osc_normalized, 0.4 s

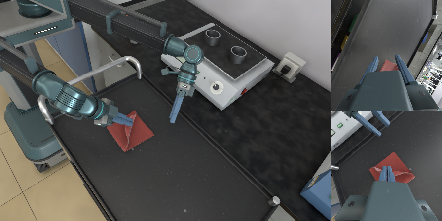R 780 167 919, 23 62 -75, 71 -63 -30, 2. L 861 306 918, 31 -58 -75, 53 -55 64, 50. Camera 1148 -79 1580, -39 46 -79, 66 74 11

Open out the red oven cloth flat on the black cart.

[-0.041, -0.142, 0.054, 0.116, 0.165, 0.069, 1.00, -0.049, -0.274, -0.051, 0.292, -0.219, 0.117, -0.25]
